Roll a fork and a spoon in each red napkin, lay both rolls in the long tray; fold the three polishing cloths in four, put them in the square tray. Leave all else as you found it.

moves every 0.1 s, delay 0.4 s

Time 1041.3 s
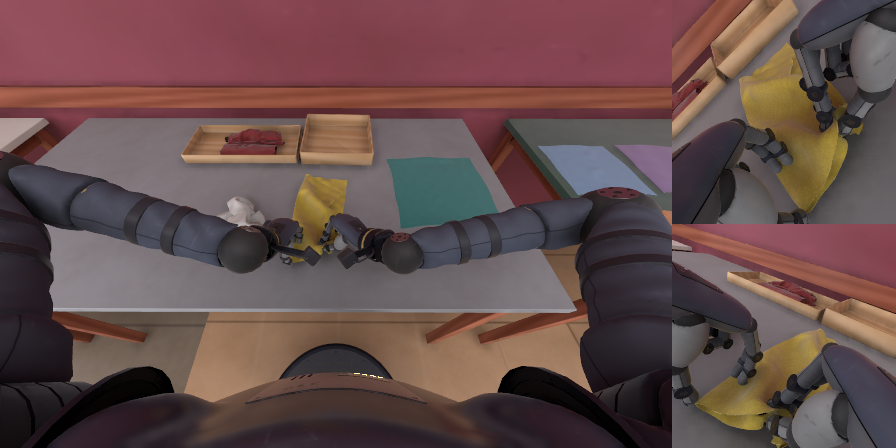C554 R491623324449586507467473591000t515535625i523548625m506549624r490543556l478541551e602570303 L470626321501600503482503402044t515483624i523423625m507423625r490460566l479461559e389552303 E500554

hold
Lt502501500
hold
Lt503501500
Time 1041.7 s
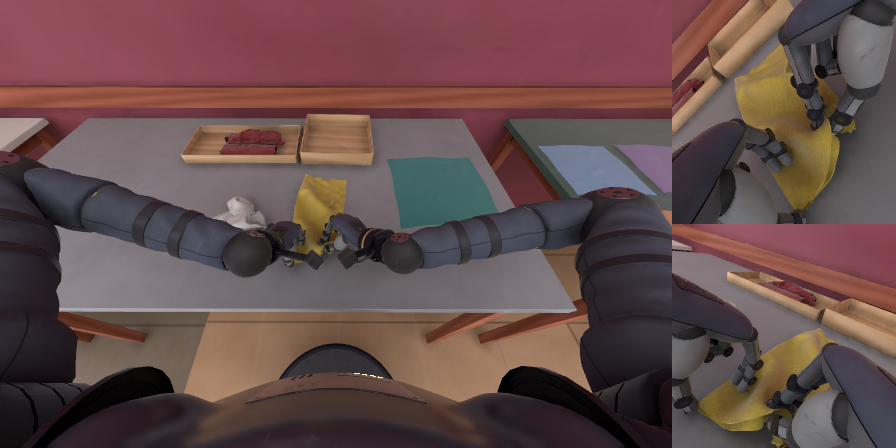C554 R491623324449586507467473591000t515535625i523548625m506549624r490543556l478541551e602570303 L471628320501600503482503402044t513483624i523423625m507423625r490460566l479461559e390554304 E500554

L500502500t502495500i500505500m500505500
L500502502
L501502504i500505500m500505500
L501502505t501496500i500505500m500505500
L500502505t501496500i500505500m500505500
L500502504i500505500m500505500
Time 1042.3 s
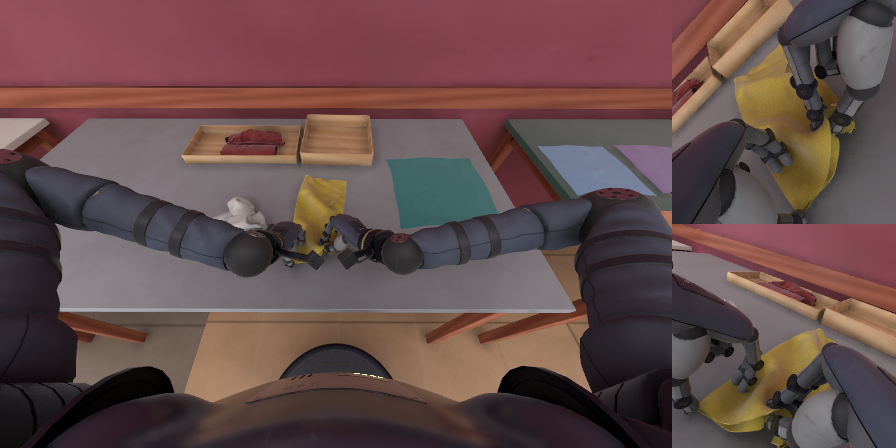C554 R491623324449586507467473591000t515535625i523548625m506549624r490543556l478541551e602570303 L471628320501600503482503402043t514483624i523424625m507425625r490460566l479461559e391553304 E500554

L500502504t500495500i500505500m500505500
L500502505t500495500i500505500m500505500
L500502504t500494500i500505500m500505500
Lt500494500i500505500m500505500
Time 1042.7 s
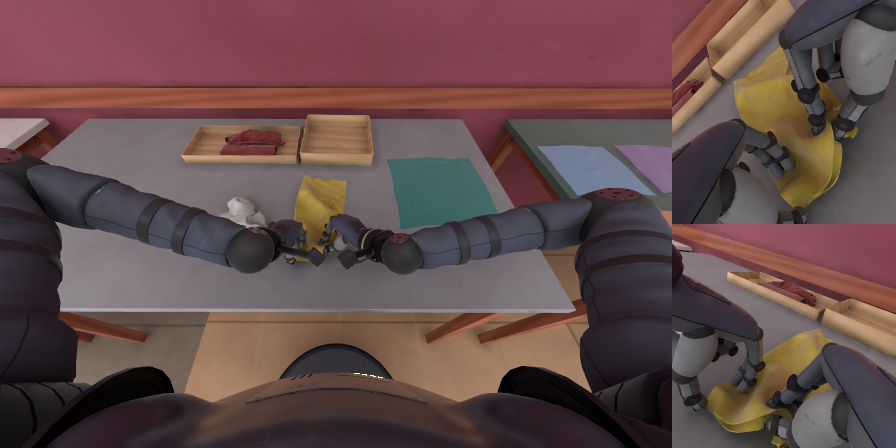C554 R490623324449586507467473591000t515535625i523548625m506549624r490543556l478541551e602570303 L472628322501600503482503402033t515480624i523432625m507432625r490460566l479461559e391553305 E500554

Lt500494500i500505500m500505500
Lt500493500i500505500m500505500
Lt500493500i500505500m500505500
Lt500493500i500505500m500505500
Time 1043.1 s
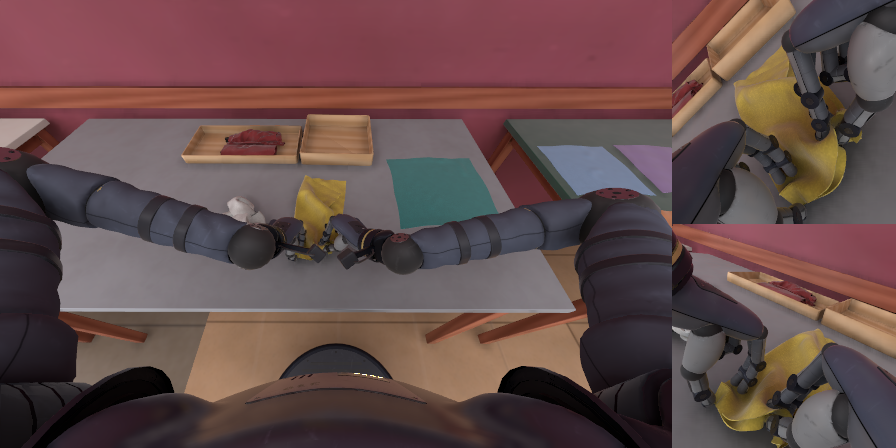C554 R490623324449586507467473591000t515535625i523548625m506549624r490543556l478541551e602570303 L472628323501600503482503402024t515477625i523438625m507438625r490460566l479461559e391553305 E500554

Lt500492499i500506500m500505500
Lt500491499i500506499m500506500
Lt500492499i500507498m500506499
Lt500496499i500503499m500502499
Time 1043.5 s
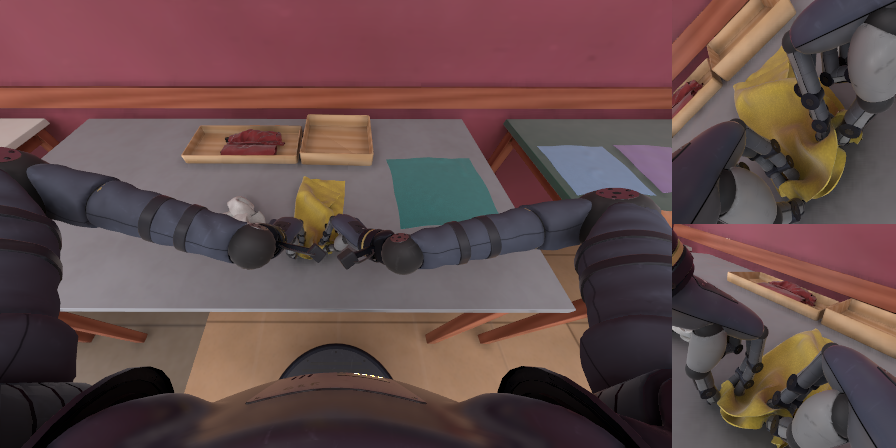C554 R490623324449586507467473591000t515535625i523548625m506549624r490543556l478541551e602570303 L472628324501600503482503402012t515472625i523444626m507444625r490460566l479461559e391553305 E500554

Lt501491498i499504499m499504498r500500499
Lt501486496i498506498m499506497r500500497l500500498
R500498500 L499500500499500498500t501485496i498507498l501500497
R500495500 L497496500499500495500r500500497
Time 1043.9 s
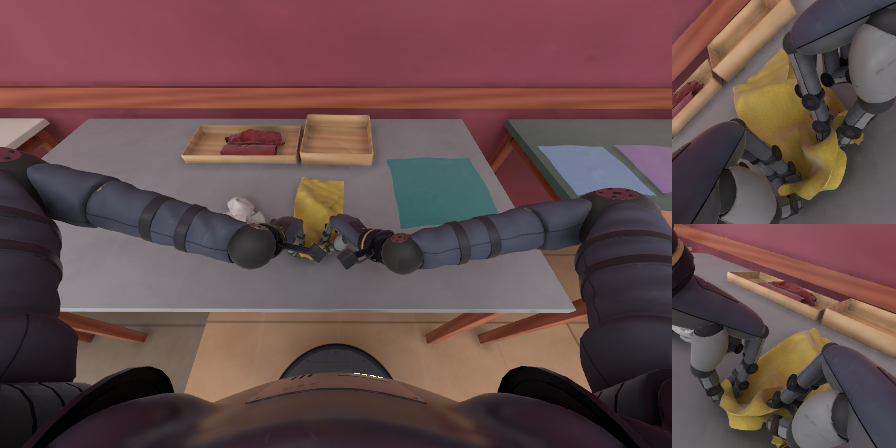C554 R490623324449586507467473591000t515535625i523548625m506549624r490543556l478541551e602570303 L472628324501600503482503402003t515467625i524450625m507449626r490460566l479461559e391553305 E500554

R500492500500501499500 L496491500500500492500m499507497r500500497l501499497
R500489500501502498500 L496486500500500490500t501485496i498506498r500500497
R501488500502502497500 L496484500501502490500r500500497l500500498
R501488499502502496500 L496484501504505492500t502484495r500499497l500500498
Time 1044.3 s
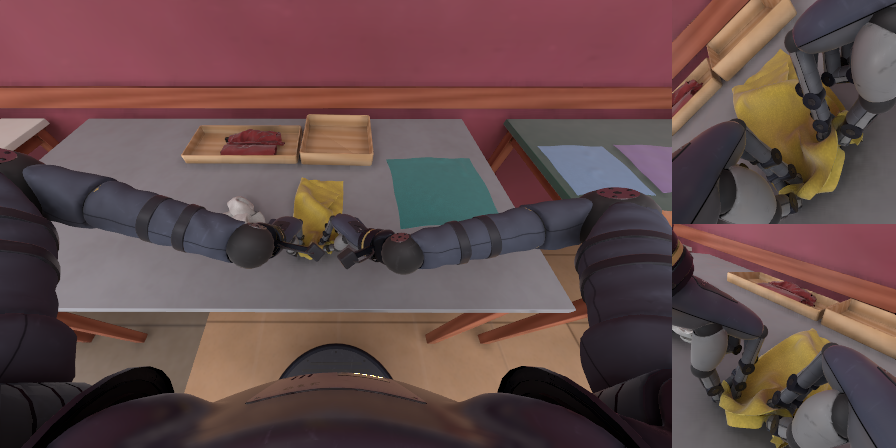C554 R490623324449586507467473591000t515535625i523548625m506549624r490543556l478541551e601570302 L472628324503600502482503402001t515467625i524451625m507450626r490460563l479461557e390553304 E500554

R501488500502502496500 L497484501506507493500m499507497l500500498
R501488500501502497500e497496503 L497485501506507493500r500499498l500499498e483495479
R500489499501502497500e493490506 L497485501506506494500
R501489499502502496500e492485508 L497485501505506494500r499499498l500499499
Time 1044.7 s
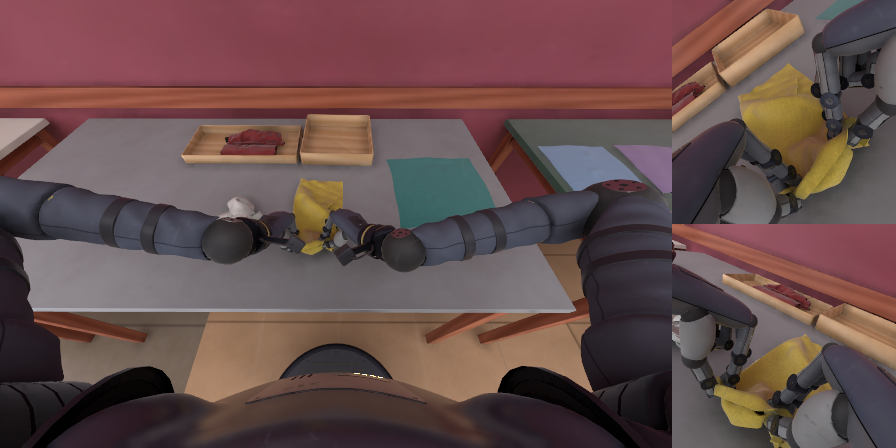C554 R491618324452587510469473591000t515535625i523548625m506549624r490543556l478541551e601567304 L471622324517599503480507402001t515467626i524452625m507450626r490460560l479461554e381552296 E500554

R501488500502502496500 L496485502505506493500l500499499
R501488500502502497500 L496484502506507493500r500499499
R501490500502502497500 L497487501505506494500r500498499l500499499
R501493500 L498491501503504496500
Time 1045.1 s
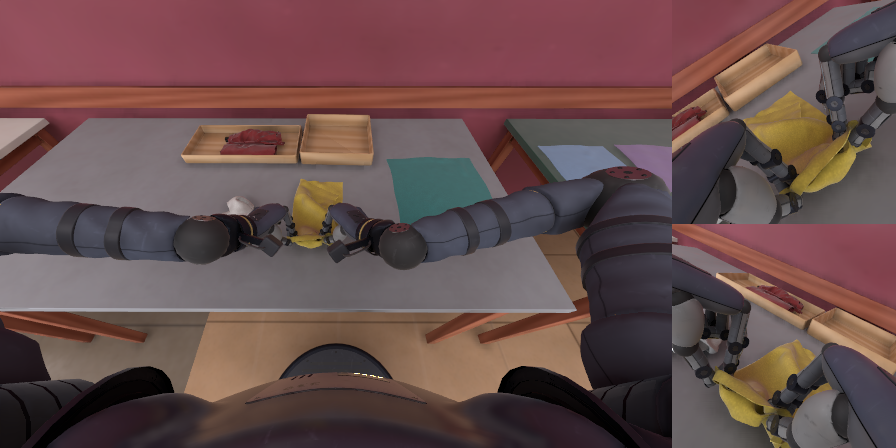C554 R491612324458589514470472591000t515535625i523548625m506549624r490543556l478541551e599563306 L470614324527596510472518406001t515467625i524452625m507450626r490459557l479460552e373550287 E500554

R501496500500501499500 L499495501502502498500
hold
hold
R500500500
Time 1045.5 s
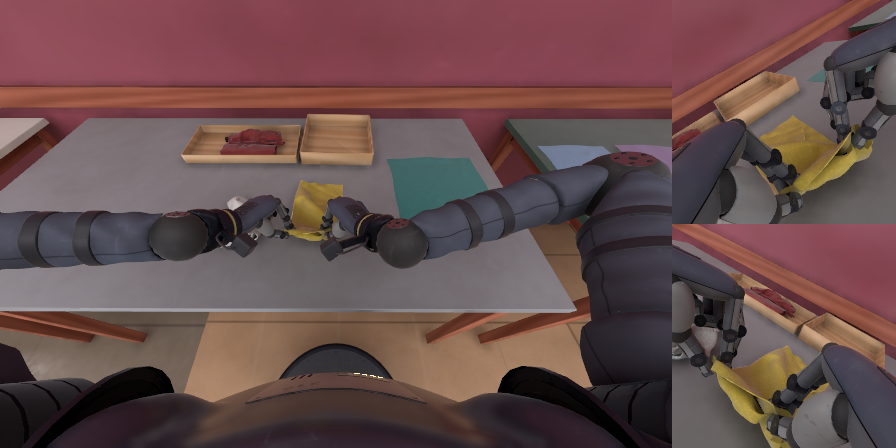C554 R492608325462591517472471591000t515535625i523548625m506549624r490543556l478541551e596558308 L469608325537592514465528410001t515467625i525451625m507450626r490457556l478458551e368550277 E500554

hold
R501495502502500499500 L500496502501500500500
R501489506503500499500 L501490506503500500500
R502483509504500499500 L501483509504500500500
R503479512506500499500e503484499 L501479512505500501500
R503477513506500499500e502483498 L502477513507499501500
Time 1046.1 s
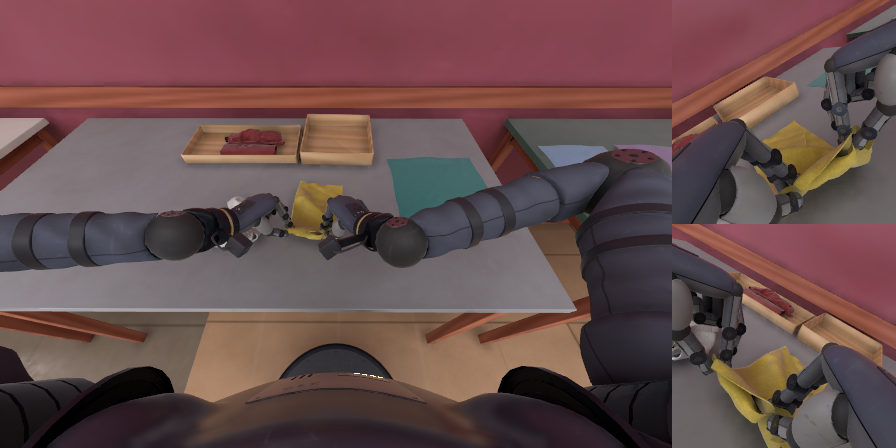C554 R492607325463591517472471592000t515535625i523548625m506549624r490543556l478541551e596558309 L469607326538591515465529411001t515467625i525451625m507450626r490457556l478458551e367550275 E500554

R503477513506500499500e503483498 L502476513507499501500
R503476513507500499500 L501476513506500501500
R504476513507500499500 L501477513506500500500
R504477513506500499500t501514496 L502478513507500500500
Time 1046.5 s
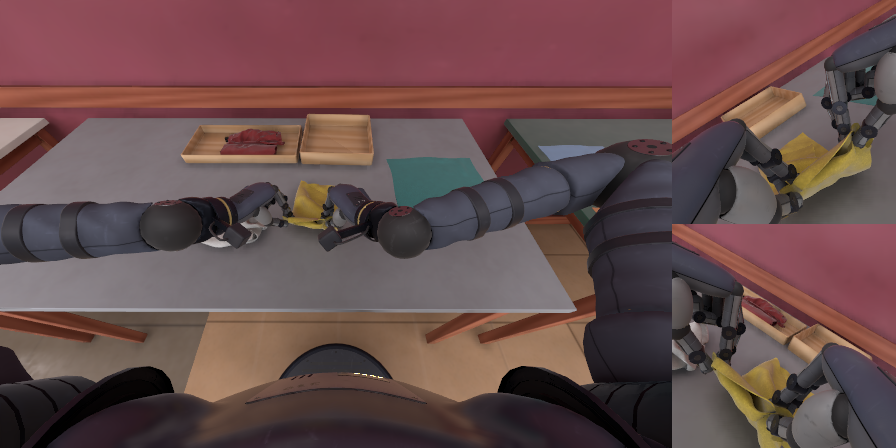C554 R493600329465590524472465589000t515535625i523548625m506549624r490543556l478541551e596553309 L469601330537591520465534413001t516467625i525451625m507450626r490457556l478458551e367548275 E500554

R503476513506500499500 L502476514507500501500
R503477514506500499500e505485495 L502477514506499501500
R504478515505500500500e505486494 L502477515505499500500e505491504
R505478516505500500500e506489494 L503478515505499500500e505487505
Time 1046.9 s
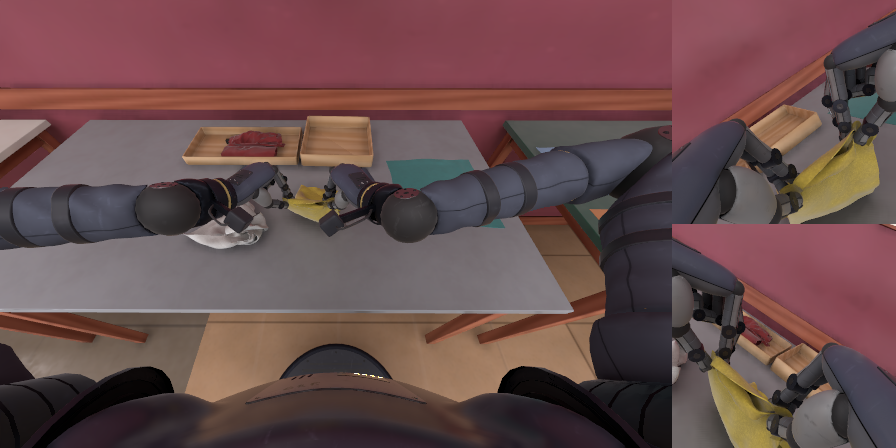C554 R494591335466588533471457586000t515535625i523548625m506549624r490543556l478541551e598548308 L470592336536588529465542416001t516467625i525450626m507450626r490457556l478458551e368545277 E500554

R506478517505500500500 L504478516505499500500
R506480517504499500500 L504480516504499500500
R505480518504499499500 L504480517504499500500
R505480518504500499500 L504479517505499501500
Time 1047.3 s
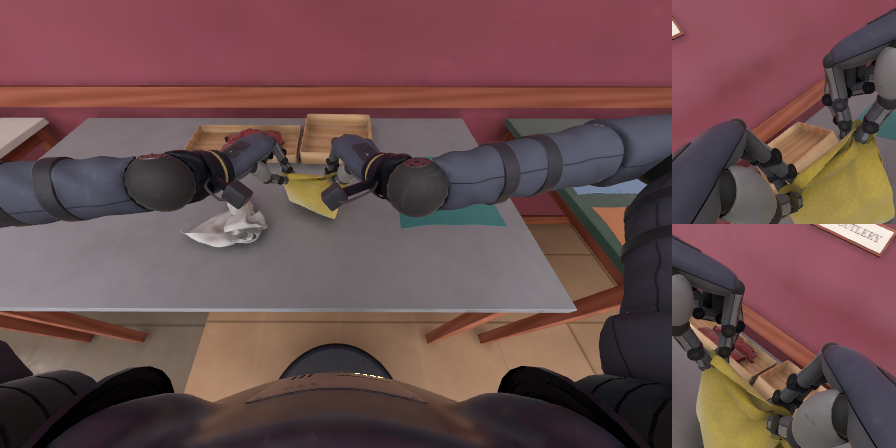C554 R496579342467586540470451582000t515535625i524549625m506549624r490543556l478541551e600540306 L471579343535586537465549420001t516467625i525450626m507450626r490457556l478458551e369540279 E500554

R505479517504500500500 L504479517505499501500
R506479517505499500500e504491494 L503480517504499500500
R506480518505499500500 L504479517504499500500
R506481519504499500500 L504480518505499500500
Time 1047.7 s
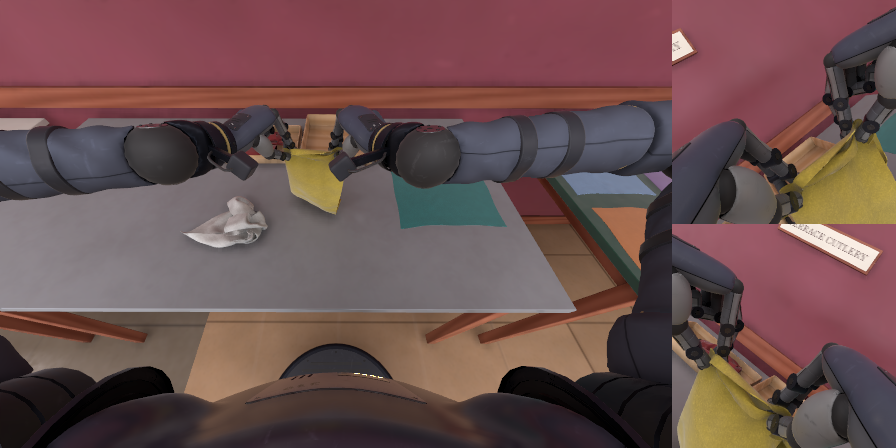C554 R498570350468583545469445578000t515535625i524549625m506549624r490543556l478541551e602536303 L473570350535583544466554423001t516466625i525450626m507451626r490457556l478458551e372536282 E500554

R507482520504500500500 L505483519504499500500e509491508
R507485521504500500500 L506485521504499500500e509491509
R508488523504500500500 L506487523504500500500e511495511
R508490524504500500500 L506490524504500500500e511498512
